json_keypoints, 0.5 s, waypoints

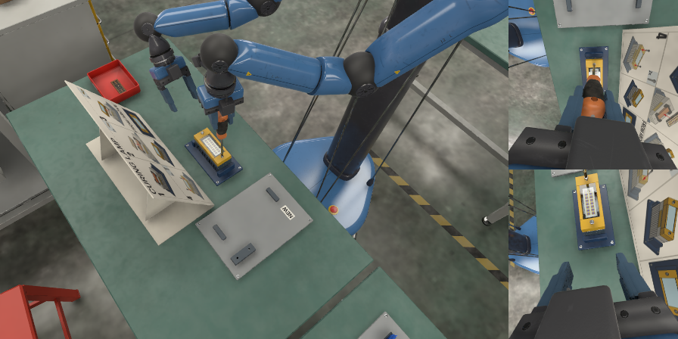R 513 -297 952, 0 57 -82, 100 0 0, 68. L 522 -98 1075, 0 -1 -100, 97 -26 0, 31. Base. Camera 844 347 1824, -35 -34 -88, -76 65 5
{"right": {"points": [512.7, -365.3, 1049.9, 469.1, -296.4, 951.6, 556.8, -296.6, 951.6]}, "left": {"points": [521.6, -96.8, 1195.3, 546.2, -104.6, 1075.4, 497.1, -91.4, 1075.2]}, "base": [0.0, 0.0, 0.000]}

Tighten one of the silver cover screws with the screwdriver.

{"right": {"points": [512.6, -365.0, 1050.2, 469.0, -296.3, 951.7, 556.6, -296.6, 951.7]}, "left": {"points": [523.7, -98.5, 1199.9, 532.9, -101.6, 1079.9, 513.1, -96.3, 1080.0]}, "base": [0.1, -0.2, 0.000]}
